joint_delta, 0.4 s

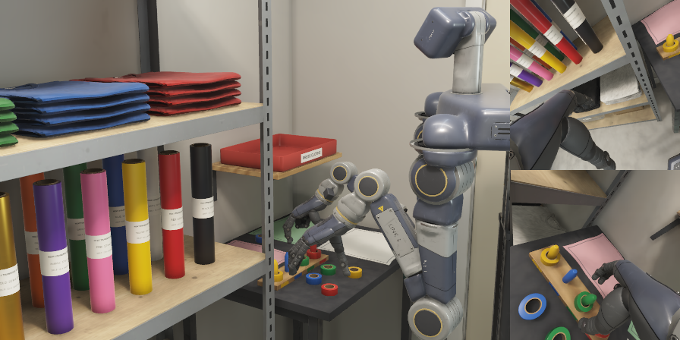R joints 30 10 -10 112 13 -86 -16, 454 -294 860, 0 0 -100, 100 0 0, 71, tips 15 4 124, 24 90 126, 6 90 125, -10 40 66, -22 39 60. L joints -23 4 1 143 -14 -111 12, 334 140 945, 0 0 -100, -100 0 0, 96, tips 15 12 123, 21 -106 124, 4 -106 125, -13 -107 122, -28 -104 102. Torso joints 573. Base. Camera 116 1487 1490, 26 -94 -22, -97 -26 -2

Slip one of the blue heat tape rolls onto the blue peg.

R452391462576434539561499t500500500i500499500m500500500r500500500l500500500 L500500500499500500500500
